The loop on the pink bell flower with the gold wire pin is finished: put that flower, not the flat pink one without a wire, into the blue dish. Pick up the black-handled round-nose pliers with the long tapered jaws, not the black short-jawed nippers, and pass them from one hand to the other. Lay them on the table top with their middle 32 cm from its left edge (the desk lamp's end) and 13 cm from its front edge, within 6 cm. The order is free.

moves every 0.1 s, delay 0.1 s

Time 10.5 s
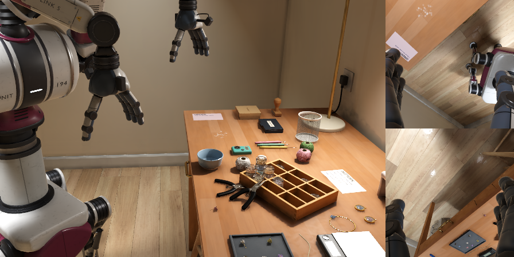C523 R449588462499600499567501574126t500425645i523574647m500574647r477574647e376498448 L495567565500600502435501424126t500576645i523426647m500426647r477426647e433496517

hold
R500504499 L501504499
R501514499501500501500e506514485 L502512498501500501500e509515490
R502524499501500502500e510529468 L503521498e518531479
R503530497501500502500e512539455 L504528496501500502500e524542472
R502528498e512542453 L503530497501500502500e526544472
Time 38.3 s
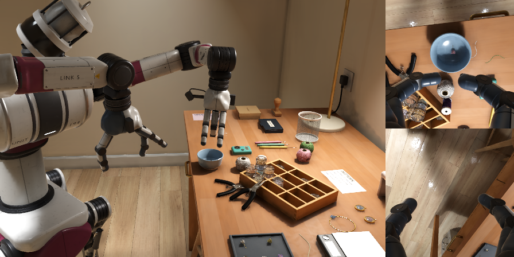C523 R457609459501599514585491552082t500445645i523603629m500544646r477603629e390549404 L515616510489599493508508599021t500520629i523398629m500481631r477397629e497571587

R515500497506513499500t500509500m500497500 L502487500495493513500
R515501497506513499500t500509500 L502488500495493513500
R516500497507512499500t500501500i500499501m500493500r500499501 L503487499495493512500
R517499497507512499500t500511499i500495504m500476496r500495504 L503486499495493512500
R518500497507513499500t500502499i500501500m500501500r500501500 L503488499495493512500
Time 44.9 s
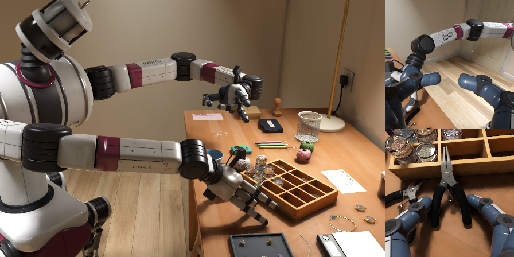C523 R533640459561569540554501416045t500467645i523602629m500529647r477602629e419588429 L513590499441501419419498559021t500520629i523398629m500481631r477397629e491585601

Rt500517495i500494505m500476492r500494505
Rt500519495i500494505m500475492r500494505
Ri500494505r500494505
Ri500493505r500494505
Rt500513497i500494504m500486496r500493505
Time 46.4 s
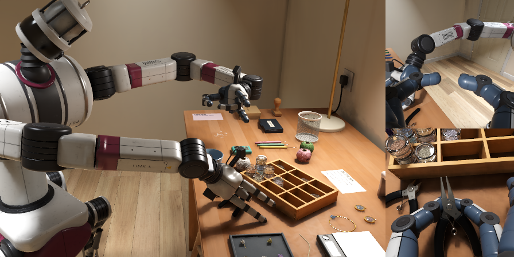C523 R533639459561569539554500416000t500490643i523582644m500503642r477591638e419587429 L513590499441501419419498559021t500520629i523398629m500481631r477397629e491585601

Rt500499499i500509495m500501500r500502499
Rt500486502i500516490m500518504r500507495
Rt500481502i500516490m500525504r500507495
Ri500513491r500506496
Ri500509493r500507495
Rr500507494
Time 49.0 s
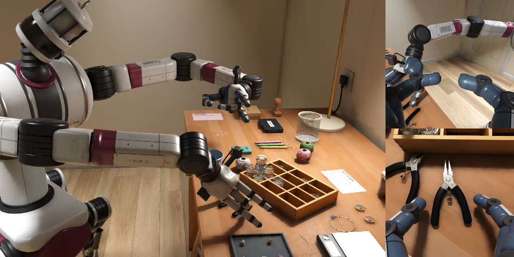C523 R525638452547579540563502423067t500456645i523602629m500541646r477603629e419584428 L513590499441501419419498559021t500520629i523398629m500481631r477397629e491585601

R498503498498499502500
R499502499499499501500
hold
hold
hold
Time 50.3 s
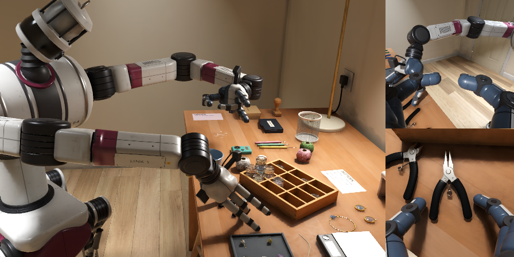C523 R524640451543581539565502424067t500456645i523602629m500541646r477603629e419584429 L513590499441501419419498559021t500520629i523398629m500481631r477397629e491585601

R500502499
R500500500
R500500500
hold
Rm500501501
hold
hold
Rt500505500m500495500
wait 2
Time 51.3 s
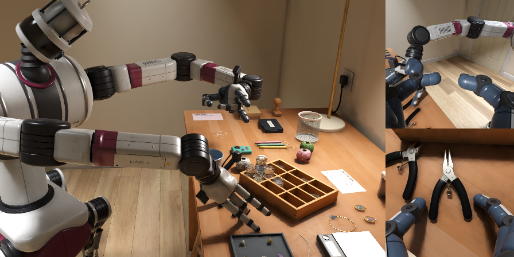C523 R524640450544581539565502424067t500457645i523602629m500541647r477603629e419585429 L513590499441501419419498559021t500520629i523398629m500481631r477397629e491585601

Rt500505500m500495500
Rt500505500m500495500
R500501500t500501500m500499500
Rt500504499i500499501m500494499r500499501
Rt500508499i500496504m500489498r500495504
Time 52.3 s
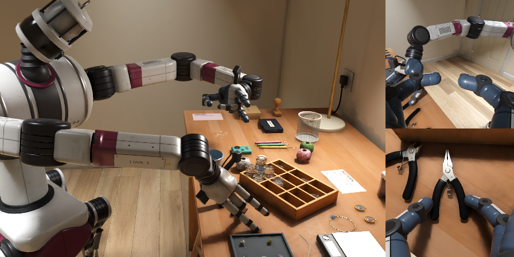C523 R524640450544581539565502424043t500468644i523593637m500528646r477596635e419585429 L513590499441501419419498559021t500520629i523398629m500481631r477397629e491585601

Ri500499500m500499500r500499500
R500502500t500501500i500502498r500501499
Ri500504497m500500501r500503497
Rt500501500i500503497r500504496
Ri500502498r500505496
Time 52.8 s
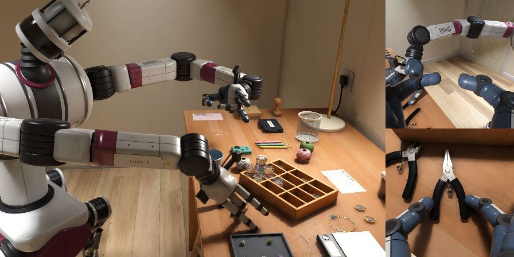C523 R524640450544581538565501424044t500468645i523596635m500530646r477594636e419584429 L513590499441501419419498559021t500520629i523398629m500481631r477397629e491585601

Ri500502498
Rt500502500m500496499r500505496
Rt500505499i500498501m500492498r500502499
Ri500495504r500498501
R501502501t500506499i500494504m500492498r500496503
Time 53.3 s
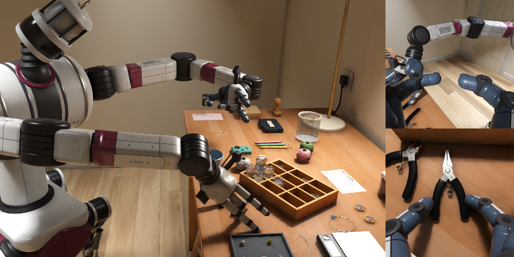C523 R524640450544581539565502424042t500468645i523595634m500528646r477598633e419585429 L513590499441501419419498559021t500520629i523398629m500481631r477397629e491585601

Ri500495503r500495504
Ri500494504m500494499r500493505
R500502500r500495504
Ri500496502r500497502
Rt500506499i500497502m500494499r500497502
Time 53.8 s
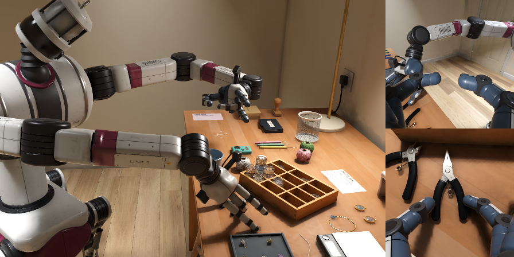C523 R524640451544581539565501424039t500470644i523588640m500526646r477594636e419585430 L513590499441501419419498559021t500520629i523398629m500481631r477397629e491585601

Rr500498501
hold
hold
R498503501500501501500t500504500i500498501m500497500
R496503502500503502500t500503500i500499500m500498500
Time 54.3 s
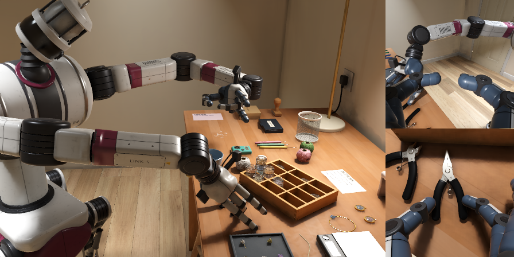C523 R524640450544581538565501424036t500471644i523586641m500525646r477592638e419584429 L513590499441501419419498559021t500520629i523398629m500481631r477397629e491585601

R493503502500504502500t500501500i500502499m500499500r500502498
R491504503500505503500i500505497m500499500r500504497
R491504504499506503500t500499500i500507496m500499500r500506496
R490505504499507504500i500507496r500506495
R490505503499508504500t500502500m500493499r500505496
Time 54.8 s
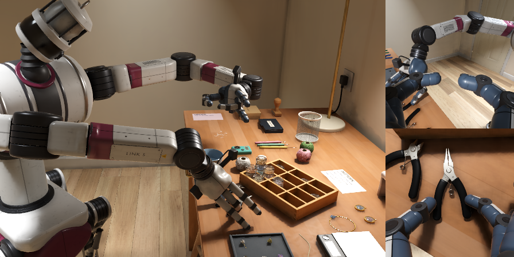C523 R521640452545583532558501418041t500471644i523590639m500529646r477594637e417579425 L513590499441501419419498559021t500520629i523398629m500481631r477397629e491585601

R491505503499508504500i500499501m500490498r500500499
R491506503499507505500r500495504
R491506502499507505500t500503500i500498501r500493505
R492506501499507505500i500498501r500493504
R492506501499507505500i500498501r500498501
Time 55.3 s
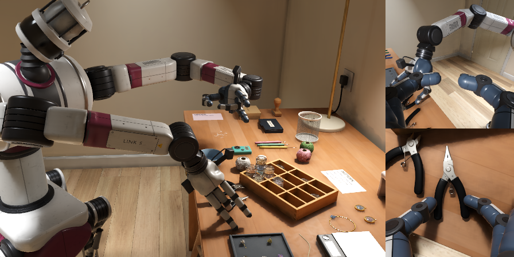C523 R516640453544587524546502411037t500472644i523590639m500527646r477592638e415571425 L513590499441501419419498559021t500520629i523398629m500481631r477397629e491585601

R492506501499507505500i500496502m500494499r500496502
R492506501499507505500t500501500m500496500r500495503
R493507500499507505500t500499500i500498501m500497500r500496502
R493507500499507505500i500502499m500498501r500500501
R494506499499507505500i500505497r500503498
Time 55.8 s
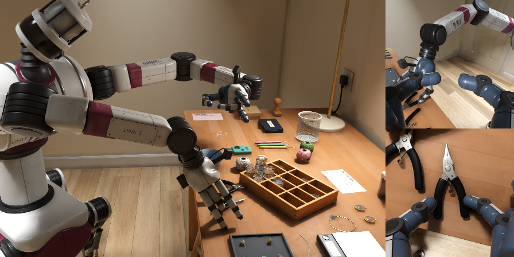C523 R513640453541590517534502406038t500472645i523587641m500527646r477588639e415566427 L513590499441501419419498559021t500520629i523398629m500481631r477397629e491585601

R495506499499506504500t500501500i500505497m500496500r500503498
R496506499499504503500t500504499i500501499m500494499r500504497
R496506499499503503500i500497502r500504497
Ri500496503
Ri500496502r500502498
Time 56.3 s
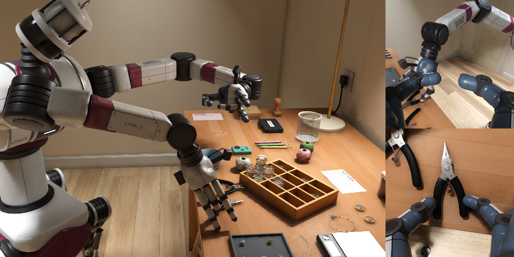C523 R511640453538592512526502403037t500471644i523589640m500526645r477591639e416563430 L513590499441501419419498559021t500520629i523398629m500481631r477397629e491585601

hold
Ri500497501r500502499
Ri500498501
R498505499500501501500
R497504498500503502500r500501499
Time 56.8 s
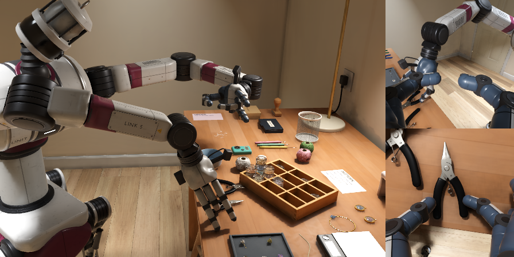C523 R511640453538592511525502403037t500471644i523584642m500526645r477592638e416563430 L513590499441501419419498559021t500520629i523398629m500481631r477397629e491585601

R496504498500505503500
R495505498500506503500
R495505498500507504500i500499501r500497502
R494504497500507504500
R494505497500508504500
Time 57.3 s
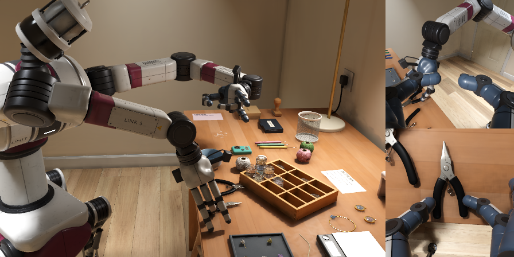C523 R509640451535594508515503401037t500471644i523584642m500526645r477590639e416561432 L513589499441501419419498559021t500520629i523398629m500481631r477397629e491585601

R494505497500508505500e502502503
R494505497499508505500e501504501
R494505497499508504500
R494505497500508504500t500505499r500499500e501505498
R494504497500508505500
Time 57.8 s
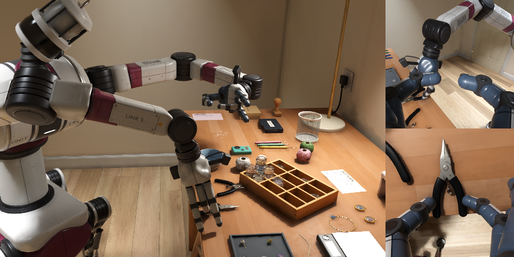C523 R506640450530595503502502400037t500471644i523583643m500525645r477589640e416560433 L513589499441501419419498559021t500520629i523398629m500481631r477397629e491585601

R495505497500508504500i500501499r500499500
R496504498499506503500r500497501e502504501
R496504498500505503500
hold
R498504499
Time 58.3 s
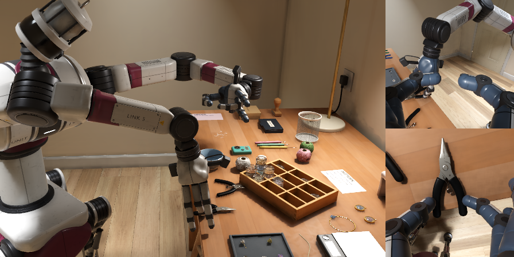C523 R504640450525597500490503401037t500471644i523584642m500525645r477584641e416562433 L513590499441501419419498559021t500520629i523398629m500481631r477397629e491585601

hold
hold
hold
Re501507495
Re501514489
R499504499500501501500e501520487
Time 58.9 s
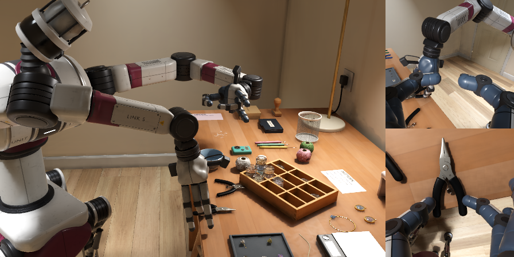C523 R504640450525597500490502401037t500471644i523584642m500525645r477584642e416564431 L513590499441501419419498559021t500520629i523398629m500481631r477397629e491585601

Re501522487
Ri500501500m500496500e500523488
Rt500502500m500498500
R500503500499501500500t500499500i500499500m500501500e502507499
R500503500t500498500i500499500m500502500e502504500
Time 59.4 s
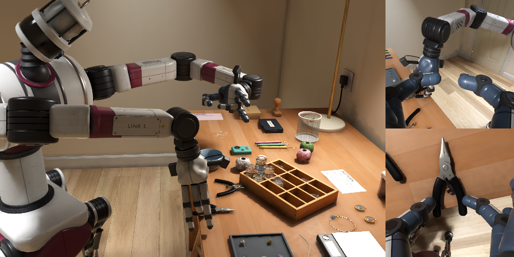C523 R504639450524597499489502401037t500471644i523585642m500526645r477584642e416572426 L513589499441501419419498559021t500520629i523398629m500481631r477397629e491585601

R500502499499500501500t500497500m500503500
R500501499t500495500m500504500
R501501500t500490501i500507496m500511501r500507496
R501499500t500488501i500513492m500512501r500511494
R502496500t500489501i500514491m500512501r500511493
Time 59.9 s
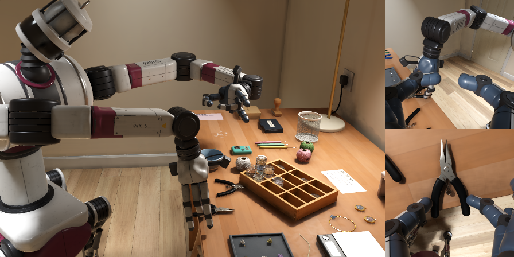C523 R504639449523597498489501401056t500462645i523590639m500536646r477590638e417572427 L513590499441501419419498559021t500520629i523398629m500481631r477397629e491585601

R504493500500501501500t500496500i500511492m500505500r500511492
R506491500t500500499i500507494m500500501r500508494
R506492500500500501500t500502500m500498500r500506495
R505494500500500501500i500503498e504506507
R503497500r500502498
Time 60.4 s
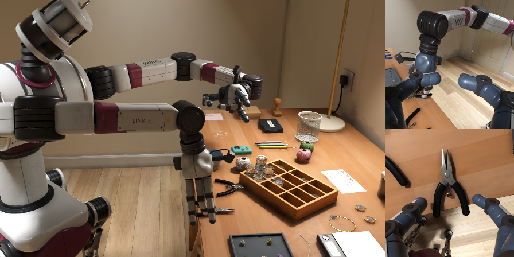C523 R506635449522597498488501401063t500459645i523601630m500540647r477601631e418572430 L513589499441501419419498559021t500520629i523398629m500481631r477397629e491585601

hold
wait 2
Rt500497501m500503501
Rt500487503m500513503
Rt500475502m500525502
Rt500471500m500529499
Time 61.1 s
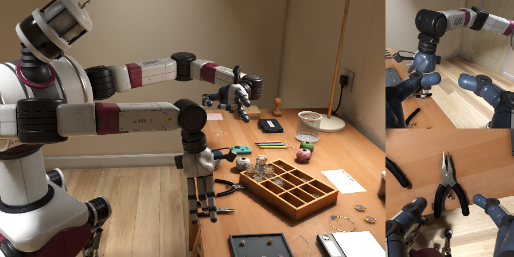C523 R507635449522598498488501401069t500456646i523602629m500543648r477601631e419573431 L513590499441501419419498559021t500520629i523398629m500481631r477397629e491585601

Rt500476497m500523497
Rt500485497
Rt500492498
Rt500496499
Rt500501500m500498500r500502498
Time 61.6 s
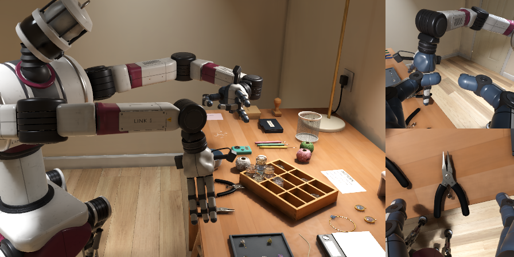C523 R507635449522598498488501401126t500425645i523602629m500574647r477601631e419573431 L513590499441501419419498559021t500520629i523398629m500481631r477397629e491585601

Rt500510500m500490500
R501501500t500511500m500488500
Rt500510499m500489500
Rt500508499m500489500
Rt500507500m500489500
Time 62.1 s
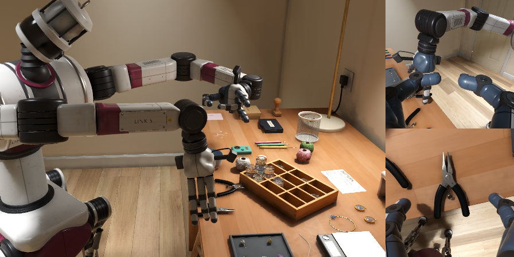C523 R507635449522598498488501401107t500436645i523602629m500561647r477600631e419573432 L513590499441501419419498559021t500520629i523398629m500481631r477397629e491585601

R500500499t500507500m500489500
Rt500507500m500489500
Rt500507499m500489495
Rt500507499m500488491
Rt500508500
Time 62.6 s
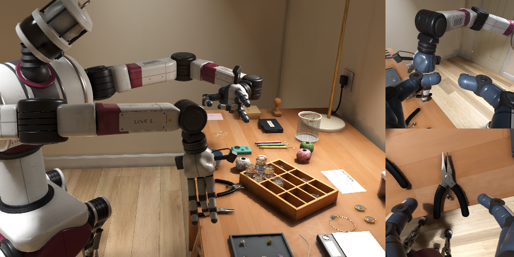C523 R507635449522598498488501401083t500445645i523602629m500545646r477600631e419573431 L513590499441501419419498559021t500520629i523398629m500481631r477397629e491585601

Rt500509498m500495493
Rt500510495m500497494
Rt500510492m500498496
Rt500508491
hold
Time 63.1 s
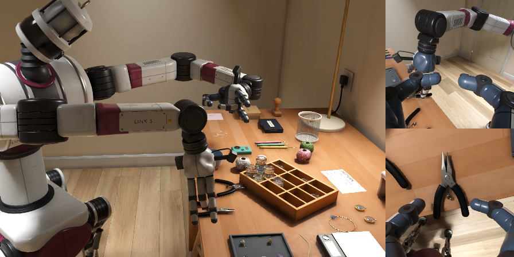C523 R507635449522598498488501401058t500459640i523602629m500534634r477600631e419573431 L513590499441501419419498559021t500520629i523398629m500481631r477397629e491585601

Rt500503495
Rt500502498m500499500
Rt500500503i500499501m500495499r500501499
Rt500499501i500500499m500500499r500502498
R500501500t500499500m500501500r500503497
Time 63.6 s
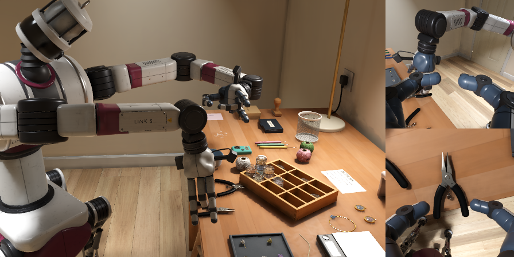C523 R507635449522598498488501401052t500464634i523602629m500533634r477600631e419573431 L513590499441501419419498559021t500520629i523398629m500481631r477397629e491585601

Rt500500497
Ri500504496
Ri500504496
R500501500t500500499i500504496
Ri500504496
Ri500504496
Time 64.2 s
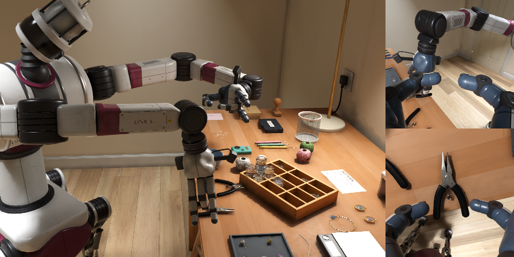C523 R507636449522598498488501401053t500464632i523599632m500534634r477600632e419573431 L513590499441501419419498559021t500520629i523398629m500481631r477397629e491585601

Ri500504496
R500501500
hold
R500501499
Ri500504496
R500501500
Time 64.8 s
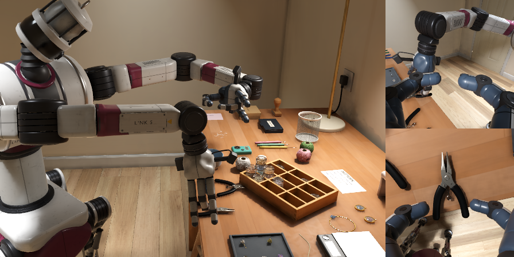C523 R507636449522598498488501401052t500464632i523599633m500534634r477600632e419574431 L513590499441501419419498559021t500520629i523398629m500481631r477397629e491585601

hold
R500501500i500504496
hold
R500501500
Ri500504496e501505499
hold
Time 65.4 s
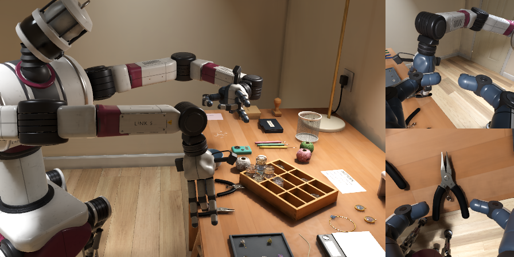C523 R507637449522598498488501401052t500464632i523598633m500534634r477600632e419575431 L513590499441501419419498559021t500520629i523398629m500481631r477397629e491585601

R500501500
hold
R500501500i500504496
R500501500
hold
hold
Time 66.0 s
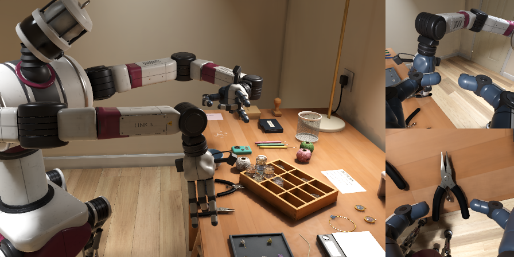C523 R507637449522598498488501401052t500464632i523598633m500534634r477600632e419575431 L513590499441501419419498559021t500520629i523398629m500481631r477397629e491585601

Ri500504496
hold
Re501507499
Re501512497
R501501500i500504496
hold
R502500501
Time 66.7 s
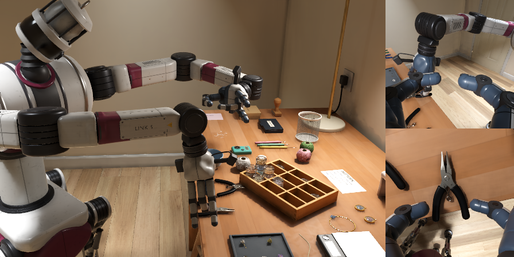C523 R507637449522598498488501401052t500464632i523597634m500534634r477600632e419579430 L513590499441501419419498559021t500520629i523398629m500481631r477397629e491585601

R502501500500500499500
R503503500
R504504500500500499500i500504497
R503503501500501498500
R502504501
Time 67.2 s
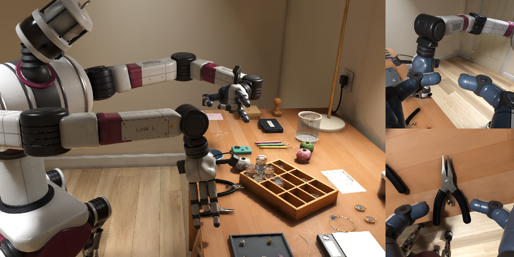C523 R509638449523597498488501401052t500464632i523597634m500534634r477600632e420579431 L513590499441501419419498559021t500520629i523398629m500481631r477397629e491585601

R501504500i500504496
R501504501500500499500
R500504500i500504497
R500504499i500503498
R500504500i500504497
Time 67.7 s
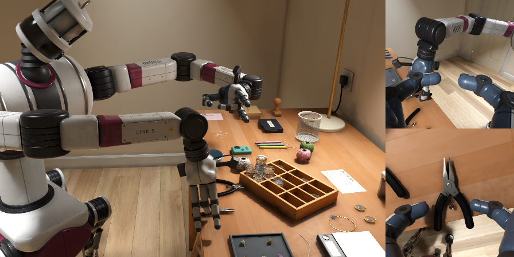C523 R509640449525597498487501401052t500464632i523601631m500534634r477600632e419580431 L513590499441501419419498559021t500520629i523398629m500481631r477397629e491585601

R500504501i500501499r500504496
R500504500
R500504500
R499504500
R499504500
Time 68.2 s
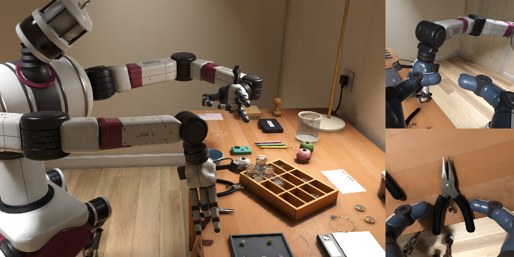C523 R509643450525597498487501401052t500464632i523602629m500534634r477600632e419581431 L513590499441501419419498559021t500520629i523398629m500481631r477397629e491585601

R500500500
hold
Rt500500501
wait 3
Rt500501500m500499498r500503498
R500501499t500502499m500498499
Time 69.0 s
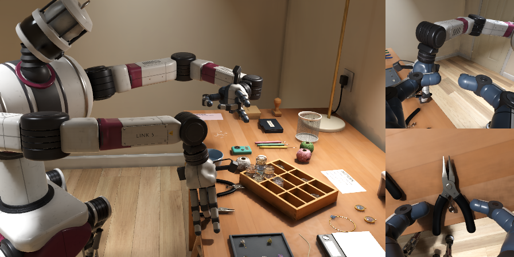C523 R509643450525597498487501401052t500464632i523602629m500534634r477600631e419581431 L513590499441501419419498559021t500520629i523398629m500481631r477397629e491585601

R499501498t500504499i500497503m500494499r500499500
Rt500504498i500494505m500494499r500495504
R500500499i500494505r500494505
Rt500502499i500494505m500498499r500494505
Rt500500499i500505496m500502499r500505496
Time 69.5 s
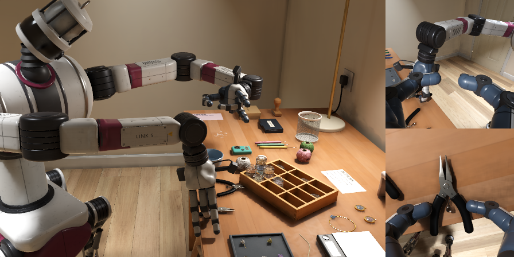C523 R509643449525597498487501401042t500468630i523597634m500528632r477597634e419581430 L513590499441501419419498559021t500520629i523398629m500481631r477397629e491585601

R500501500r500505496
Rr500507494
R501501500r500503497
R501501500r500501499
R500502500
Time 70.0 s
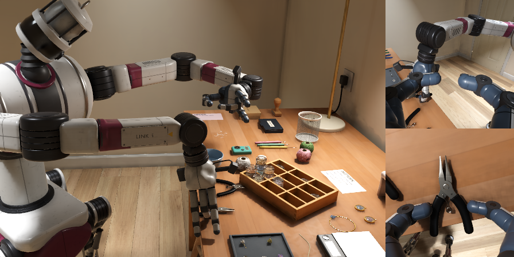C523 R509643449525597498487501401045t500468629i523602630m500530631r477603629e419581430 L513590499441501419419498559021t500520629i523398629m500481631r477397629e491585601

R500502500
hold
R501502500
hold
hold
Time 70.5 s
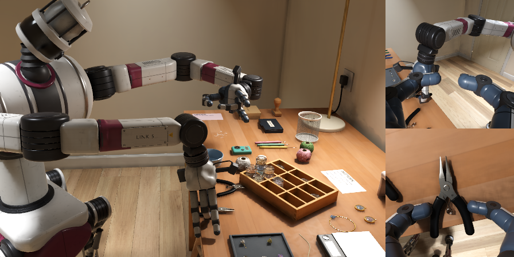C523 R509644449525597498487501401044t500468629i523602630m500530631r477602629e419582431 L513590499441501419419498559021t500520629i523398629m500481631r477397629e491585601

Rt500507500m500495500
hold
Rt500501500
Rt500501499m500498499r500499501
Rt500502499i500497502m500495498r500495504
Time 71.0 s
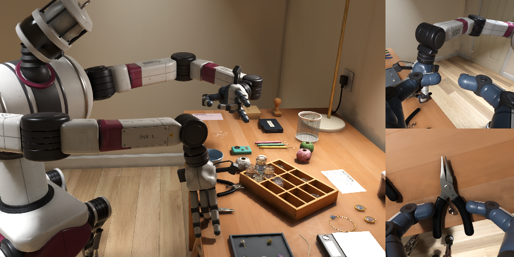C523 R509644449525597498487501401040t500471629i523602630m500528630r477602629e420582431 L513590499441501419419498559021t500520629i523398629m500481631r477397629e491585601

Ri500494505r500494505
R500501500t500503499i500493506m500495499r500494505
Rt500503499i500496503r500494505
Ri500497502r500494505
Rt500503499r500494505e500505499
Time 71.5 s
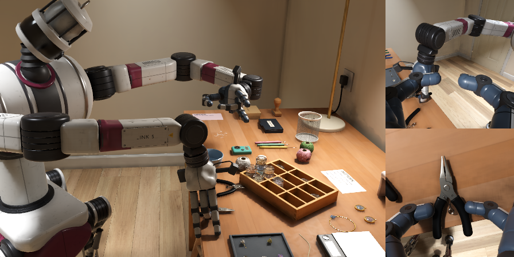C523 R509644449525597498487501401038t500471628i523593637m500527630r477599633e420582431 L513590499441501419419498559021t500520629i523398629m500481631r477397629e491585601

R501502500i500497502m500496499r500494505
Rt500503500i500496502r500493505
hold
Ri500496502m500496499
Ri500494503r500493505
hold
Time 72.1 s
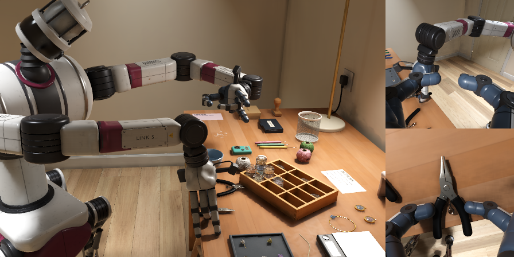C523 R509644449525597497486501401037t500472628i523589639m500526630r477596635e420583430 L513590499441501419419498559021t500520629i523398629m500481631r477397629e491585601

Ri500493504
R500502501
R500501501
R500501501
R500499501501499499500t500504499i500496502m500496499r500494504
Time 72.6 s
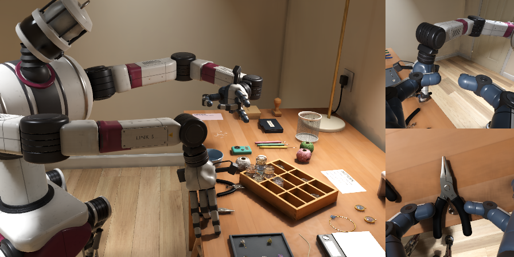C523 R509644448525597497486500401036t500472629i523586641m500526630r477595636e419582430 L513590499441501419419498559021t500520629i523398629m500481631r477397629e491585601

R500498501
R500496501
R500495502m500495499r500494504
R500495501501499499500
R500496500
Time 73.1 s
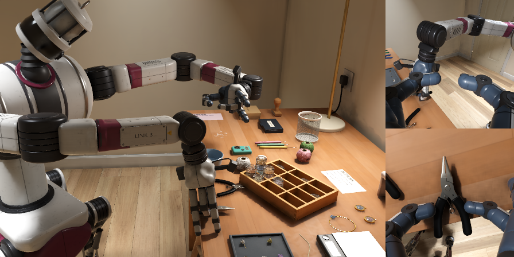C523 R509642449526596498487501401035t500473629i523583643m500526630r477591639e419581429 L513589499441501419419498559021t500520629i523398629m500481631r477397629e491585601

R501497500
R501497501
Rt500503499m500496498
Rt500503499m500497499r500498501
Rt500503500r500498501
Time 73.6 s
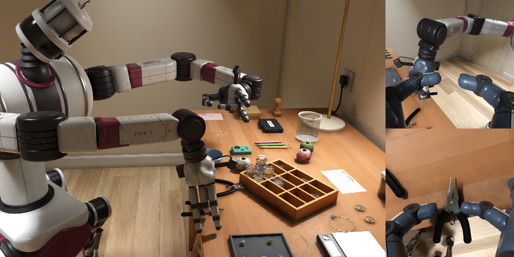C523 R509640449527596498487502401028t500476628i523583643m500521629r477588640e419580429 L513590499441501419419498559021t500520629i523398629m500481631r477397629e491585601

Rt500499501i500514491m500502502r500510493
Rm500503502r500512491
R500500500t500495501i500513491m500506502r500514489
R499500500t500489502i500509493m500513503
R498500500500500501500t500486508m500516512
